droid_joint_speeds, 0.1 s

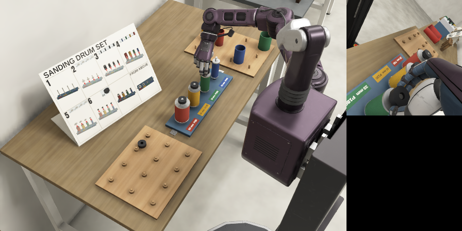R joints 91 52 -108 67 135 -81 -104, 490 -267 121, 0 0 -100, -35 94 0, 28, tips 12 18 105, 20 59 106, 5 58 105, -8 33 55, -18 33 50. Torso joints 733. Base. Camera -154 659 1107, 44 -50 -74, -75 -66 0

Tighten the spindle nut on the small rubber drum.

[0.00, 0.00, 0.00, 0.00, 0.00, 0.00, 0.00, 0.87, 0.010, 0.078, -0.031, 0.000, -0.032, -0.012, -0.010, -0.034, -0.009, 0.000, 0.000, 0.000, 0.010, 0.000, -0.001, 0.000, 0.000, 0.000, 0.00]
